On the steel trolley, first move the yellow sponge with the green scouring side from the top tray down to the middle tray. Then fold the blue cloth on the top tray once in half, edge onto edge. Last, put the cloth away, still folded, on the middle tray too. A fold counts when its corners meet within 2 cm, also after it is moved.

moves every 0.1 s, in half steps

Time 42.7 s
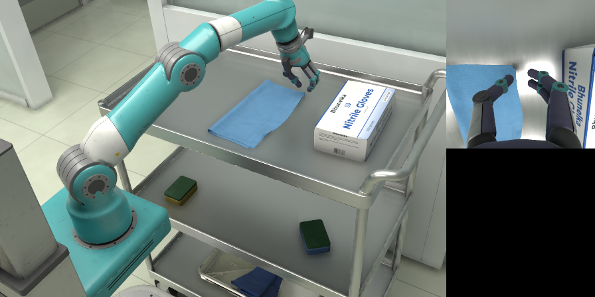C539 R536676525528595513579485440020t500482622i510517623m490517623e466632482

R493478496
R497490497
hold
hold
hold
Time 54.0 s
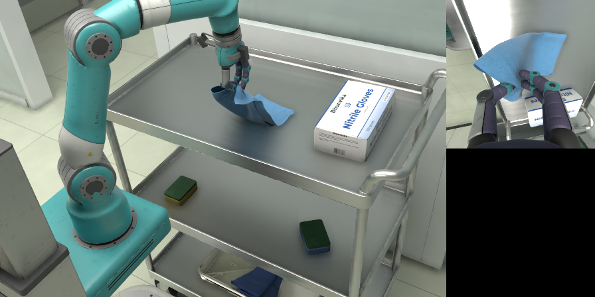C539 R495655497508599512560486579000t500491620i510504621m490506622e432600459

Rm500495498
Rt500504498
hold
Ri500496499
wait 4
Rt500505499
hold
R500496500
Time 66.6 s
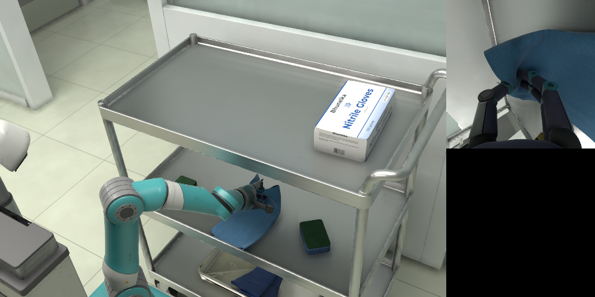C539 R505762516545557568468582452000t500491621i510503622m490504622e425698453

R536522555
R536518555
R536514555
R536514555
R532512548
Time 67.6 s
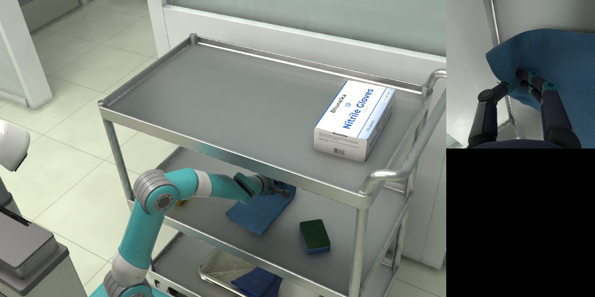C539 R518768535546556569469583453000t500491621i510503622m490504622e442705465

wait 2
R501500501t500505498i500498499m500497498
R503498503t500496500i500508501m500506500
R503496503t500488501i500517501m500516501
R501496501t500486501i500519501m500518501
R503496503t500488501
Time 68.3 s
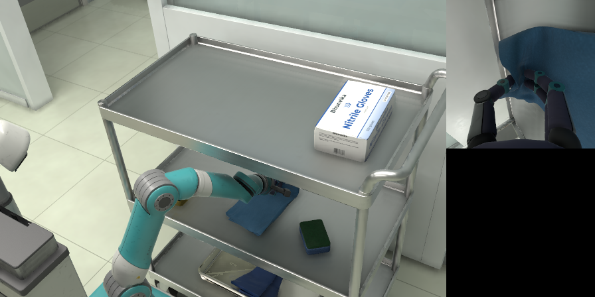C539 R518767535546556569469583453018t500482622i510515623m490515623e442705466

R503496506t500494500
R507498513
R513500521
R517500525
R519500527
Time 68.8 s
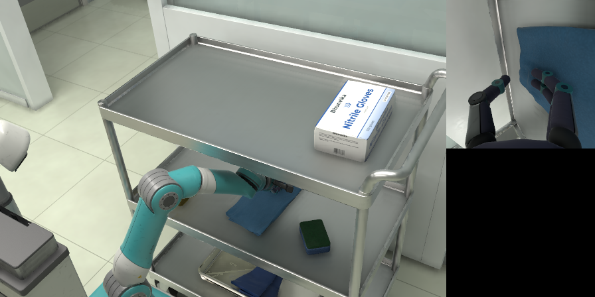C539 R521767539546556569469583453032t500476622i510523623m490523623e444707468

R517496525
R514492522
R506472511
R496454496
R484450476
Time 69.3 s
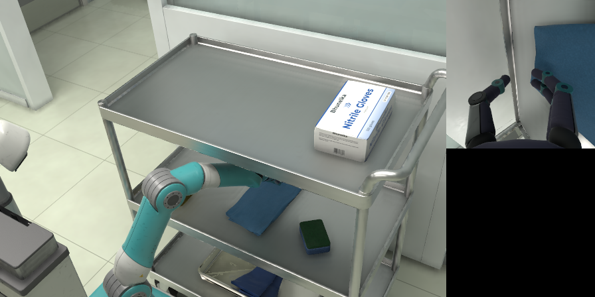C539 R523761543546556569469583453032t500476622i510523623m490523623e445708469

R478458465
R475468462
R478480465
R487490479
hold
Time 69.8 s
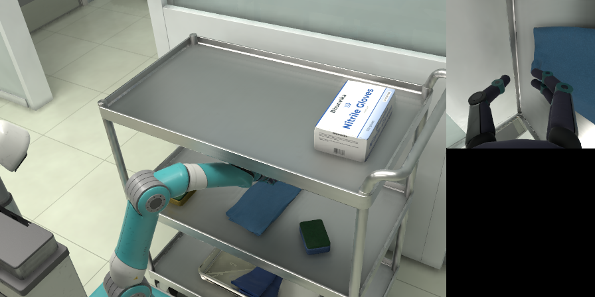C539 R518753534546556569469583453032t500476622i510523623m490523623e438702463

hold
R487498479
R470496457
R458496440499500501500
R457496433
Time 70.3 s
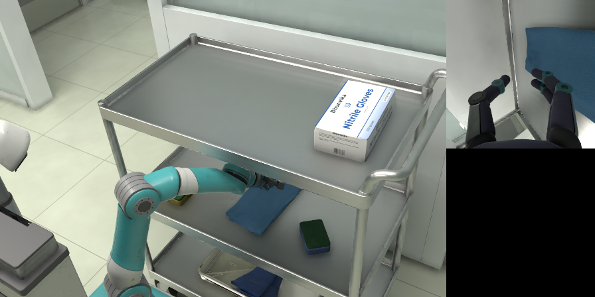C539 R512753526546556569469583453032t500476622i510523623m490523623e431700458

R462496441499500501500
R470498457
R484500476
R496500493499500501500
hold
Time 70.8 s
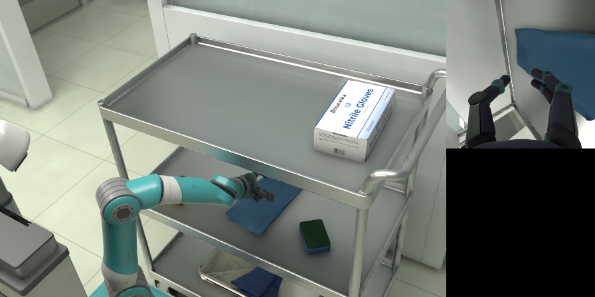C539 R506752517546557568468582453032t500476622i510523623m490523623e423697452

hold
R491506497486488492500t500496500i500504500m500504500
R483512495471474481500t500487500i500512500m500513500
R477514495464466476500t500479500i500520500m500520500
R474514495463464475500t500480500i500521500m500520500
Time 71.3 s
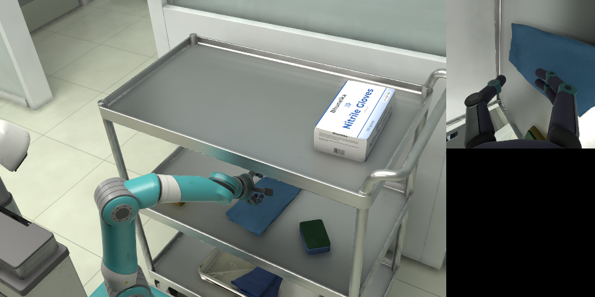C539 R502754516542564565486575435051t500466622i510532623m490532624e422697452

R474514495461460474500t500486500
R474516495462458476500
R474516495463458478500
R473516496464456479500i500501500
R474516495466454481500m500501500
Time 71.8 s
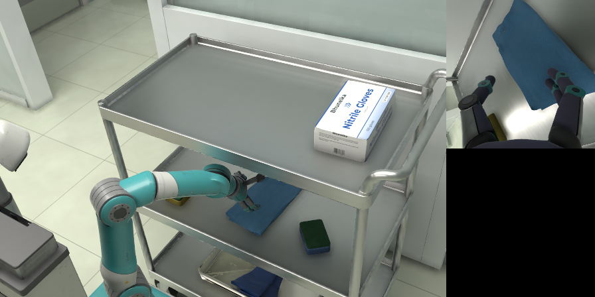C539 R495759514534576555531546417079t500453623i510547623m490546623e420697452

R474516495466452481500
R474516495467452482500
R476516496469452483500
R479518496473458488500
R482520496480466492500
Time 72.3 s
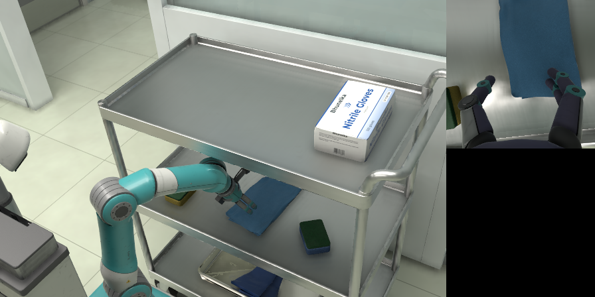C539 R488763512526586543571514431079t500452623i510547623m490546623e420697453

R489520497487478496500
R496520499494488497500
R497522500
R500522500
R501518499
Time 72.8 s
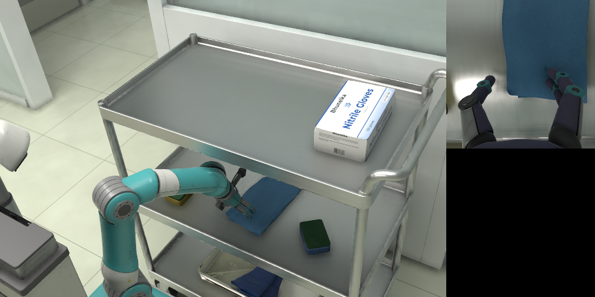C539 R486769512523588541579508439079t500452623i510547623m490546623e422697454

R503512497
R504506493
R507502490
R508502489
R507500490
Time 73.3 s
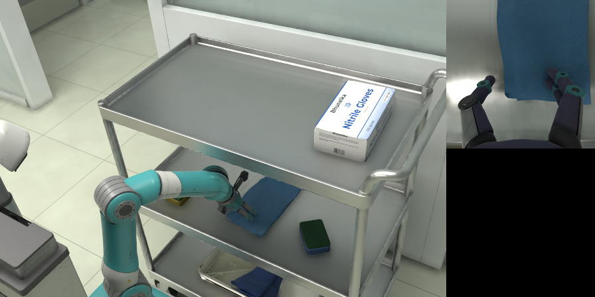C539 R488771510523588541579508439079t500452623i510547623m490546623e422697454

R504488493
R503476497
R501466499
R501464499
R500478500
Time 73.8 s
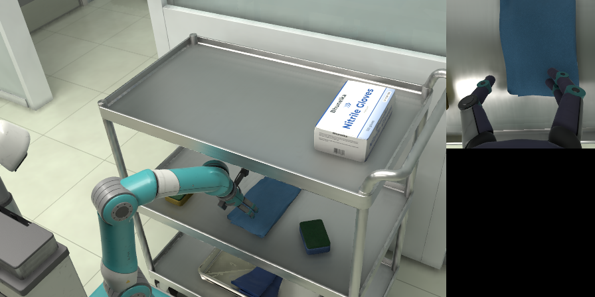C539 R488764509523588541578508438079t500452623i510547623m490546623e421697453

hold
hold
hold
R498506490497486494500t500509500i500492500m500493500
R498510479494470489500t500512500i500489500m500489500
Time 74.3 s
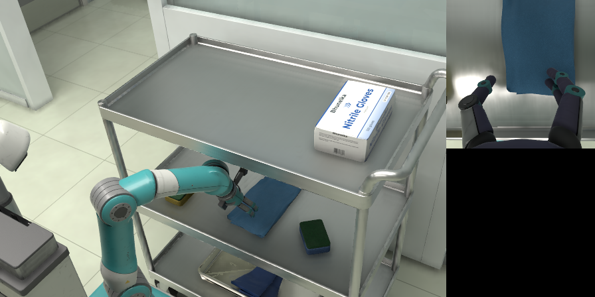C539 R488764507523588541583505444073t500456623i510544623m490544624e420697452

R498512476493466487500i500489500m500489500
R498512476493466487500t500507500i500489500m500489500
R498512476493464487500i500495500m500495500
R498512476494466486500t500504500i500495500m500495500
R500516480494474489500t500497500i500499500m500499500
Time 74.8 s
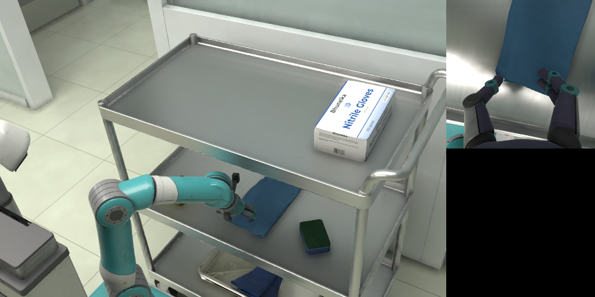C539 R488768501520588543596491473052t500466623i510532623m490532624e419697451

R498518487496482493500t500500499i500494499m500494499
R498518493499490496500t500503500i500498500m500498500
R500514497i500498500m500498500
R501510499t500503500i500501500m500501500
R500504500t500502500
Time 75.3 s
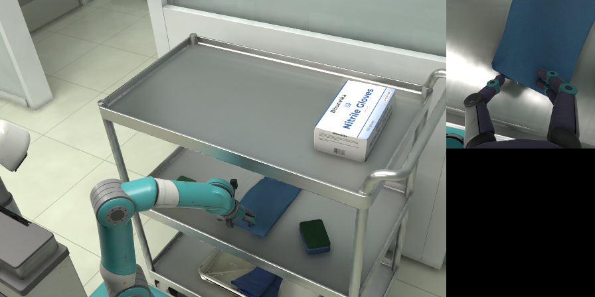C539 R487771500520588543597488480047t500468622i510530623m490530623e420697451

hold
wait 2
R501504501
R501506501
R501506501
hold
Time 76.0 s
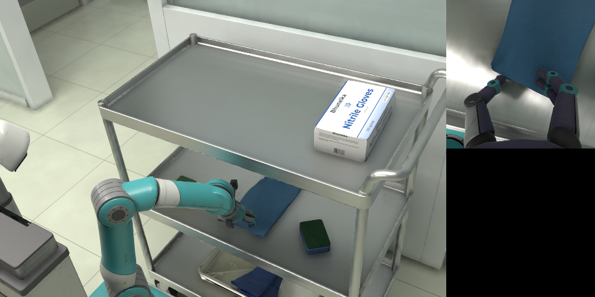C539 R488772500519588543597489480047t500469622i510530623m490530623e421697451

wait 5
R500502500t500499500
hold
hold
R501496501
R501494501
R503496503500508503500
R504498501501516504500
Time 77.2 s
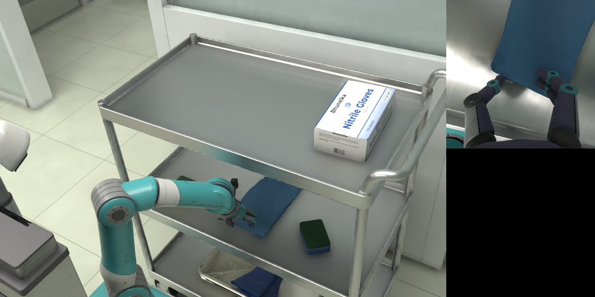C539 R488771500520588543597489477047t500468622i510530623m490530623e421697451

R503500500503512503500
hold
hold
hold
hold
R500502500499502501500
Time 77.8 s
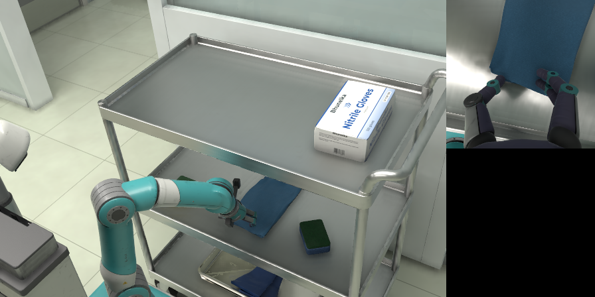C539 R488771500521588543596491472047t500468622i510530623m490530623e420697451

R500504500
R499506501
hold
R500504500
Rt500501500
